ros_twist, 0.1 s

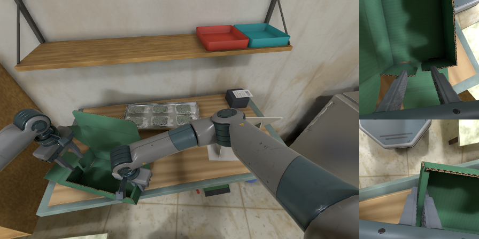R 395 165 854, 7 -2 -100, 23 97 -1, 9. L 476 447 923, 2 -3 -100, -97 22 -3, 51. Base. Head 0 46. Camera 132 0 1541, 69 0 -72, 0 -100 0

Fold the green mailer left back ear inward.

right_twist: {linear: {x: 0.000, y: 0.000, z: 0.000}, angular: {x: 0.00, y: 0.00, z: 0.00}}
right_gripper: {position: 0.007}
left_twist: {linear: {x: 0.000, y: 0.000, z: 0.000}, angular: {x: 0.00, y: 0.00, z: 0.00}}
left_gripper: {position: 0.052}
cmd_vel: {linear: {x: 0.000, y: 0.000}, angular: {z: 0.00}}
head: {pan: 0.00, tilt: 0.00}
